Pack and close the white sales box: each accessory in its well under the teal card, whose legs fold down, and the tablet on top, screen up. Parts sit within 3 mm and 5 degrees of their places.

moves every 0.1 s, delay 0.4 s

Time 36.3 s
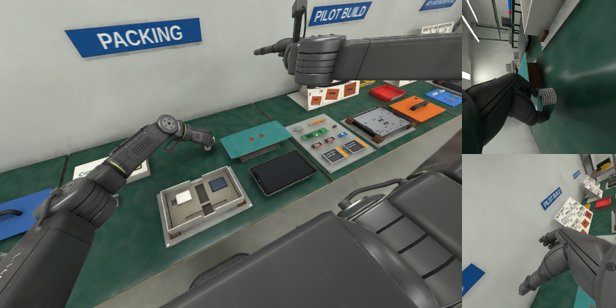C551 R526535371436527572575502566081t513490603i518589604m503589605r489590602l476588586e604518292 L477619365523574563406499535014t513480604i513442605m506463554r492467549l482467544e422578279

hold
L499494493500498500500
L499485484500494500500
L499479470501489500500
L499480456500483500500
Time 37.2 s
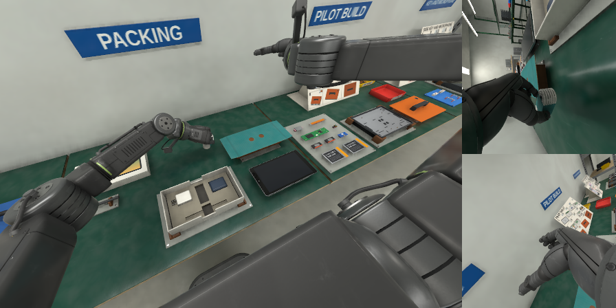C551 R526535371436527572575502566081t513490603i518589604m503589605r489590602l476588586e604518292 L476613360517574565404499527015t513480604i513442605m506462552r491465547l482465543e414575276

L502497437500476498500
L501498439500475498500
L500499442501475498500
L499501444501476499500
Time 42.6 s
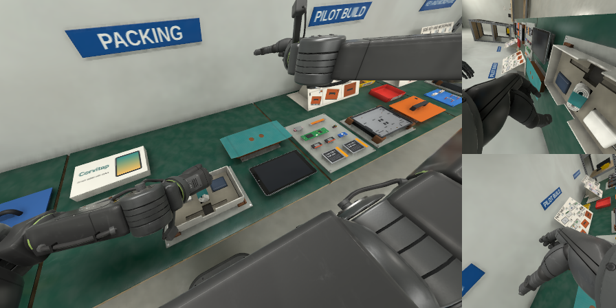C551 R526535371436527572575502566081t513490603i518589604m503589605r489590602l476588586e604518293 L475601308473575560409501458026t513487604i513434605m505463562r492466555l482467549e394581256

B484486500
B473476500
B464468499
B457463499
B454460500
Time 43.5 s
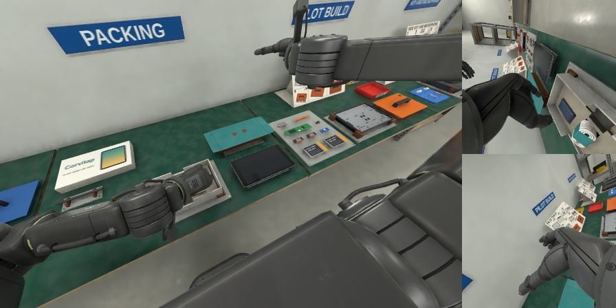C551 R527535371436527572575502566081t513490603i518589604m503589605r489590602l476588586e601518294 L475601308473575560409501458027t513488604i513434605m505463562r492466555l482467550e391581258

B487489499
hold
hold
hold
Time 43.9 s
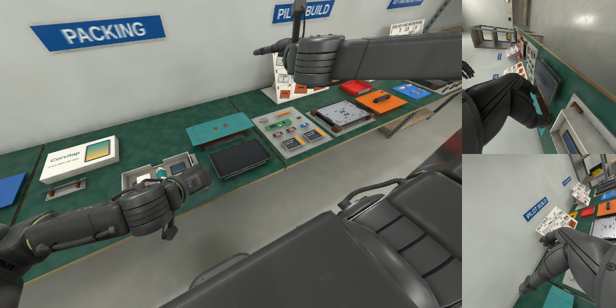C550 R526535371435527572575502566081t513490603i518589604m503589605r489590602l476588586e601518294 L474601309473575560409501458027t513488604i513434605m505463562r492466555l482467550e391581257

hold
hold
hold
hold
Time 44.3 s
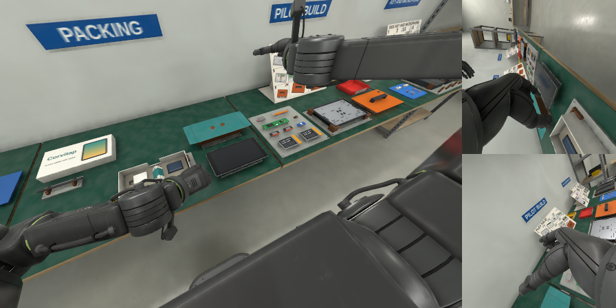C551 R526535371436527572575502566081t513490603i518589604m503589605r489590602l476588586e604517293 L474601308473575560409501458027t513488604i513434605m505463562r492466555l482467550e394581256

hold
Li500499500
Lt500503501i501496501m500500505
Lt500510501i503488501m499496520
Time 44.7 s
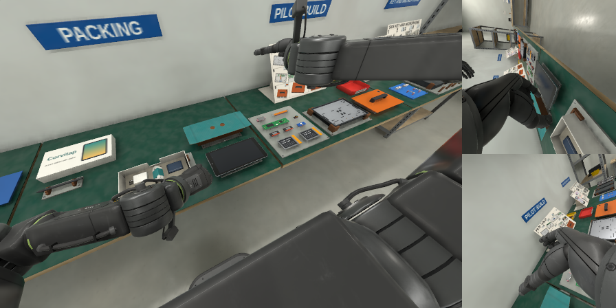C550 R526535371436527572575502566081t513490603i518589604m503589605r489590602l476588586e603518293 L474601308473575560409501458027t513488604i513434605m505463562r492466555l482467550e393581257

Lt500516500i504484500m499475537
Lt500516499i503482498m500455537
Lt500514498i503491499m501456524
Li504494498m500471507
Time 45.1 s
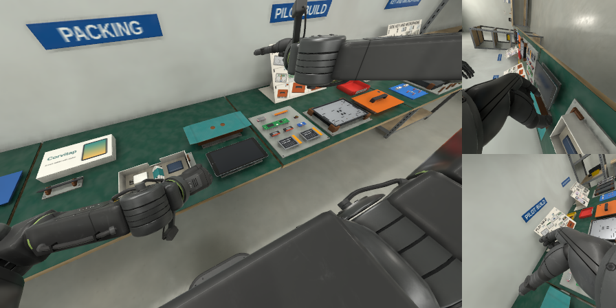C551 R526535371436527572575502566081t513490603i518589604m503589605r489590602l476588586e604518293 L475601308473575560409501458029t512489605i513431606m505463565r492466555l482467550e394581256

Lm501485500
Lm500492499
Rt500501500i500499500m500499500r500499500l500499500 Li501500500m500501500
R497505504500497499500t500506501i500494501m500493500r500493500l500495503 L489499504500499499500t500494501i500505500m500510500
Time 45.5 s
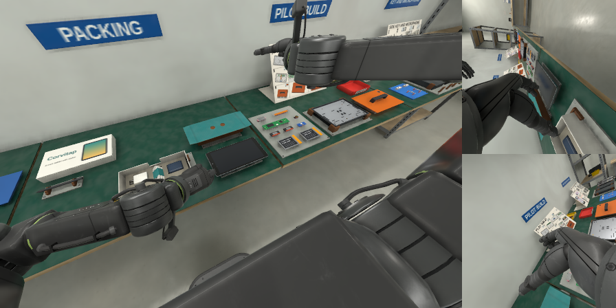C551 R526535371436527572575502566081t513490603i518589604m503589605r489590602l476588586e604518293 L475601308473575560409501458078t512508604i517413605m505421606r492466555l482467550e394581256

R494513512500493496500t500511501i500488501m500488500r500488500l500492504 L473499511501497498500t500489501i500510500m500512500
R493522515499488494500t500515501i500486501m500488500r500488500 L456498517501492495500t500487501m500512500
R494528513498483491500t500513500i500488500m500488500r500488500l501493503 L444498520502488492500t500488500m500512500
R497531506498479490500t500506500i500498500m500498500r500494500l501494502 L438498519503484489500t500489500i500505499m500512500
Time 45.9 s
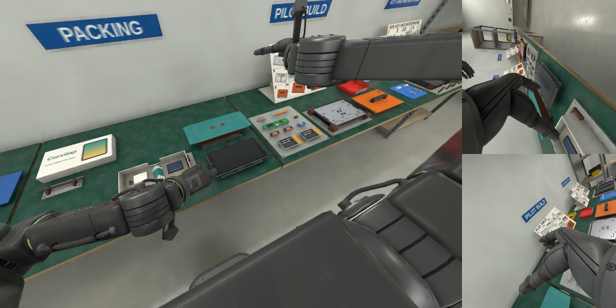C551 R526535371436527572575502566081t513490603i518588605m503589605r489589602l477587586e604518293 L475601308473575560409501458080t512510603i520415606m505414605r492466555l482467550e394581256

R500532501498478489500t500501500i500501500m500499500r500499500l500494502 L435498517503481487500t500488500i500510500m500512500
R502532497499477489500t500502500i500498500m500497500r500498500l500495501e514522491 L435497514504480487500t500488500i500510500m500512500
R503532494499477488500t501517499i500491500m500495500e511513489 L434497512504479486500t500489500i500511500m500507500
R503532492498477488500t500501500i500501500m500499500r500499500l500499500e508506489 L434498510504479487500t500490500i500511500m500505500
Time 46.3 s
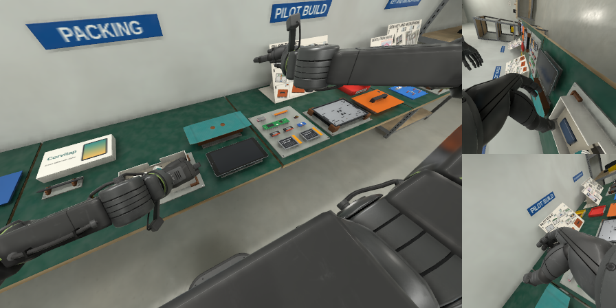C551 R524542375429533562565498576056t513506605i518573606m503575605r490575602l477579590e604521294 L461601314472576558413507450056t513496605i520425606m505429605r492466555l482467550e387579248

R504531490498478488500t500499500i500499500m500498500r500499500 L434498509504479487500t500497500i500506500m500503500
R506530488498478489500i500502500m500499500r500499500 L434499507503480487500t500496500i500505500
R507529486498478489500e496477491 L434499506503480486500t500495499i500504499m500503499
R508527484498478489500 L433499504504479486500t500499500i500502500m500501500
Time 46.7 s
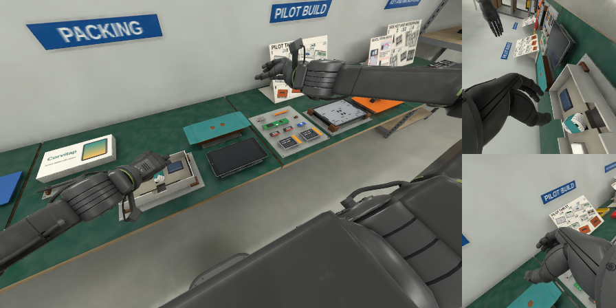C551 R525554375420544542543493590045t513513604i518569606m503572605r490572602l477573592e609529292 L440600319472579555429521433030t513482605i520437606m505442605r492466555l482467550e380578233

R508526483498478489500 L433499503504479486500t500499500
R509525482498478488500 L433499501504479487500
R509525481498478488500 L433499500503479487500e497491480
R509524479498477488500e472463507 L434501499503479487500e498491483
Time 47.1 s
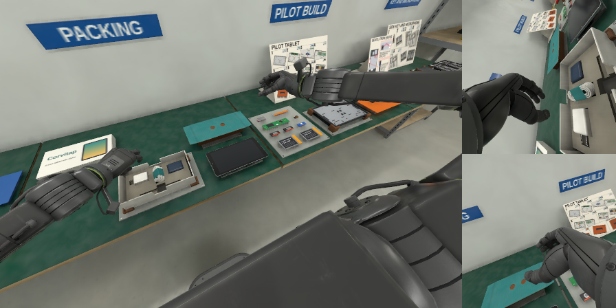C551 R526564370419554520518491598050t513508605i518571606m503571605r490571602l477573592e610527288 L419600322472582551450533420019t513477604i520444605m505445605r492466555l482467550e377575221

R509523478497477488500 L434501498503479487500
R510520476497478488500 L434502496504480487500
R510518474498478489500 L434503494504480487500
R512516472498482491500 L434506491504479487500
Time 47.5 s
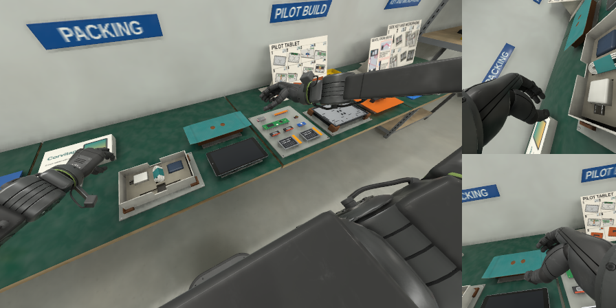C550 R529573364424565499493492599050t513508605i518571606m503571605r490571602l477573592e605516288 L397600323474584547475542412020t512477605i520444606m505445605r492466555l482467550e375573213

R513513470499486493500 L435507490503479487500
R511509476499491496500 L436512487503480487500
R507505485 L438516485503481488500
R503502493 L445523485503484490500
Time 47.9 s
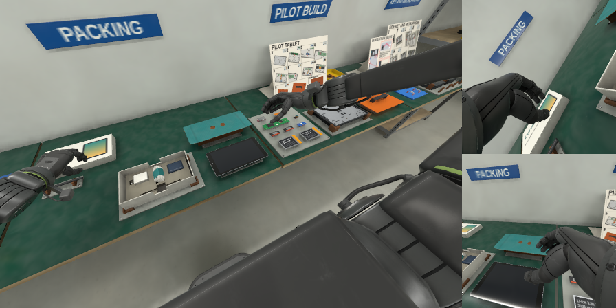C551 R532580356435574480468497595050t513508605i518571606m503571605r490571602l477573592e597506290 L376601322477586545502547412020t513477605i520444606m505445605r492466555l482467550e375571208

L456529486502489493500
L470533491501493496500
L483532496
L492525499
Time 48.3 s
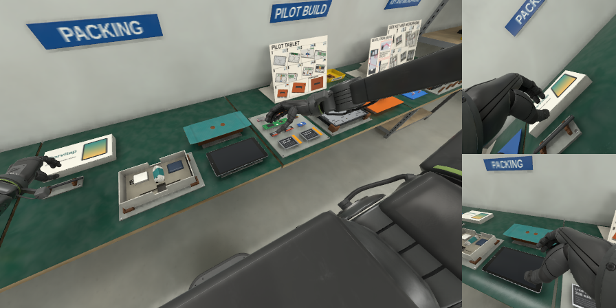C550 R536583349441576473458500591050t513508605i518571606m503571605r490571602l477573592e596504289 L355605319480588543528547416020t513477605i520444606m505445605r492466555l482467550e375570206

hold
hold
hold
L501500500
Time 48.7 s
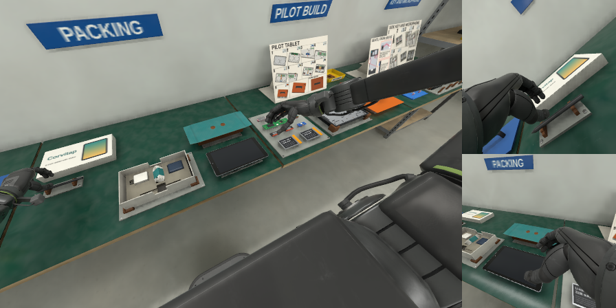C550 R536583349441576473458500591050t513508605i518571606m503571605r490571602l477573592e596504289 L345615316481589542537546420020t513477605i520444606m505445605r492466555l482467550e376574206

hold
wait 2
R501499498 L501499500
L502499500
hold
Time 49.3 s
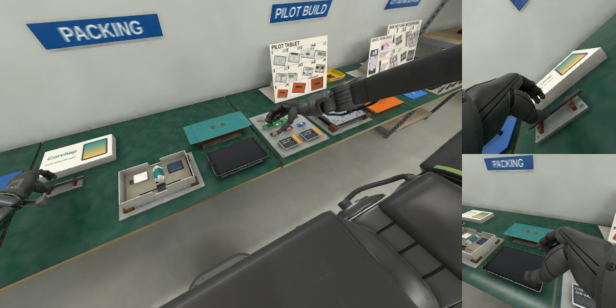C550 R536583349441576473458500591050t513508605i518571606m503571605r490571602l477573592e596503289 L345618316481589542537546420020t513477605i520444606m505445605r492466555l482467550e377576207

R501499499
hold
hold
L500507500
L500515501500500501500
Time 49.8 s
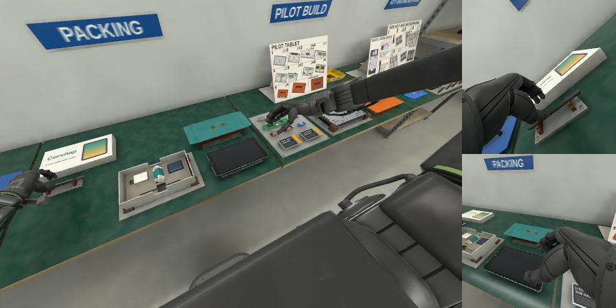C550 R536583349441576473458500591050t513508605i518571606m503571605r490571602l477573592e596503288 L345618317481589542537546420020t513477605i520444606m505445605r492466555l482467550e377576207

L499520502
L499519502
L499512502
hold
hold
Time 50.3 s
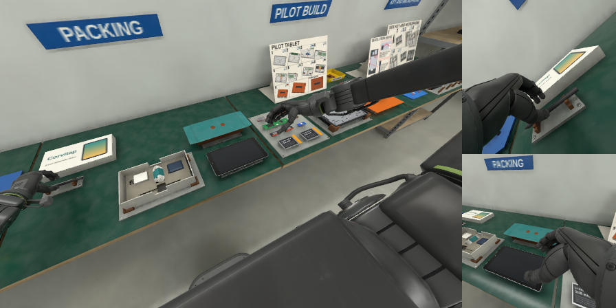C550 R536583349441576473458500591050t513508605i518571606m503571605r490571602l477573592e596503288 L345621317481589542537547420020t513477605i520444606m505445605r492466555l482467550e377577208

Lt500498500i500504500m500503500
Lt500496500i500507500m500505500
Lm500505500
Lt500496500i500505499m500505500
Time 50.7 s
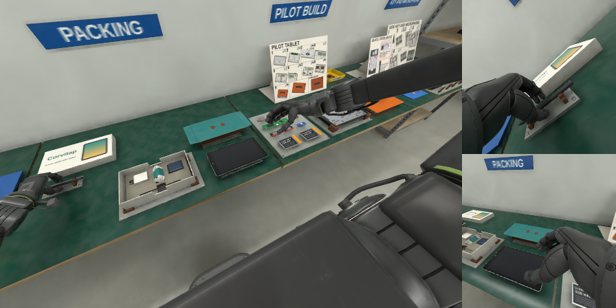C550 R536583349441576473458500591050t513508605i518571606m503571605r490571602l477573592e596503288 L345624318480588542537547420019t513476604i520444606m505445605r492466555l482467550e378580209

Lt500499500i500503499m500501500
Lt500495499i499504499m500503499r500500499l500500498
L501498499i499504499r500500497
L501491499l501500498
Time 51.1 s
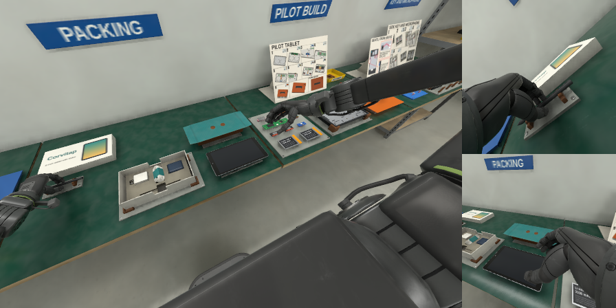C550 R536583349441576473458500591050t513508605i518571606m503571605r490571602l477573592e596503288 L345625318480588542537547420009t513472604i520450606m505449605r492466555l482467550e378580209

L500484499t501495499i500504499m500502499l501500498
L500476499r500500498
L500474499r500500498l500500498
L500480499m500502499
